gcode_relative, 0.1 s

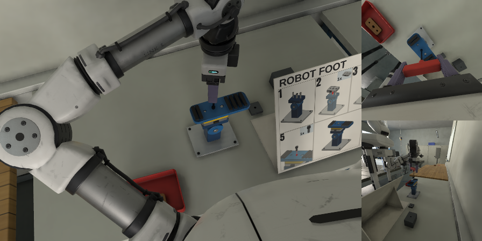R 547 -226 276, 0 0 -100, 72 -70 0, 75. Base. Camera 246 33 785, 45 -23 -86, -57 -82 -8

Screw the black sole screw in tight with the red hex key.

G91 G1 X0.0 Y0.3 Z-0.6 A0.1 B0.0 C-10.3 S65.7
